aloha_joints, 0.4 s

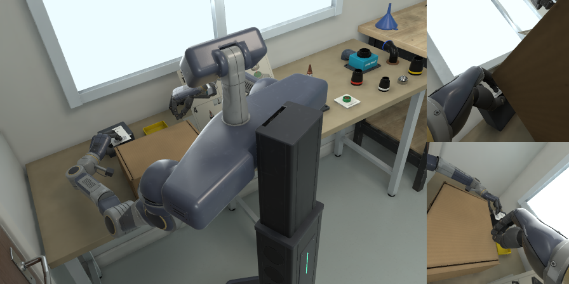R joints 71 66 -62 115 85 -70 -8, 462 -192 1030, 23 21 -95, 70 65 31, 0, tips 15 43 124, 24 51 125, 6 52 125, -10 41 61, -21 40 55. L joints 3 54 -19 31 110 -63 -98, 681 -32 917, 29 -76 -58, -21 54 -82, 14, tips 15 -32 125, 24 -60 126, 6 -62 125, -10 -40 66, -22 -39 60. Torso joints 531. Base. Camera -434 565 1807, 55 -56 -62, -77 -63 -11
[0.059, 0.941, -0.326, 0.541, 1.929, -1.105, -1.712, 0.15, 0.015, -0.032, 0.125, 0.024, -0.060, 0.126, 0.006, -0.062, 0.125, -0.010, -0.040, 0.066, -0.022, -0.039, 0.060, 1.244, 1.148, -1.078, 2.010, 1.479, -1.219, -0.141, 0.00, 0.015, 0.043, 0.124, 0.024, 0.051, 0.125, 0.006, 0.052, 0.125, -0.010, 0.041, 0.061, -0.021, 0.040, 0.055, 0.531, 0.000, 0.000, 0.000]

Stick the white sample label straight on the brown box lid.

[0.059, 0.941, -0.326, 0.539, 1.929, -1.105, -1.713, 0.00, 0.015, -0.041, 0.125, 0.024, -0.054, 0.126, 0.006, -0.054, 0.126, -0.010, -0.040, 0.066, -0.021, -0.039, 0.059, 1.244, 1.148, -1.079, 2.010, 1.478, -1.219, -0.141, 0.00, 0.016, 0.047, 0.123, 0.022, 0.049, 0.124, 0.006, 0.051, 0.124, -0.010, 0.041, 0.060, -0.021, 0.040, 0.055, 0.531, 0.000, 0.000, 0.000]
